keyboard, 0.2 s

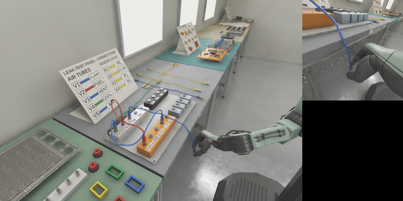R 212 667 565, -47 88 4, 8 -1 100, 17, tips 20 31 149, 20 81 150, 8 52 90, -13 48 80. Base. Camera 1410, -1 55 84, 100 2 0

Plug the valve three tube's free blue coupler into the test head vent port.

> x8 thumb 0 3 0 index 1 -4 0
